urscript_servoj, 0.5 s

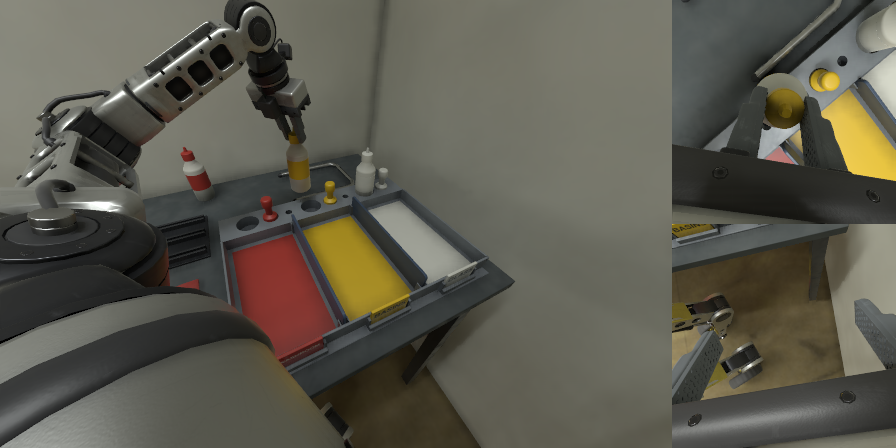R joints 84 67 -58 123 109 -80 -10, 379 -172 1054, 20 51 -84, 93 -36 0, 110. L joints 68 83 -42 100 80 -97 28, 433 484 1042, 36 10 -93, 25 -97 -1, 28. Torso joints 362. Base. Head 42 42. Camera 102 56 1242, 55 50 -67, 67 -74 0
servoj([1.4611, 1.1768, -1.0156, 2.1511, 1.9006, -1.4007, -0.1777]) # right
rq_move(0) # right
servoj([1.1806, 1.4408, -0.7370, 1.7375, 1.3955, -1.6867, 0.4807]) # left
rq_move(189) # left
set_torso([0.362])
set_base([0.000, 0.000, 0.0000])
set_head([0.7328, 0.7326])

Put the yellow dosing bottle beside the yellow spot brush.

servoj([1.1038, 1.4888, -0.7630, 1.8725, 1.4415, -1.5809, 0.5339]) # left
rq_move(212) # left
set_base([0.000, 0.000, 0.0002])
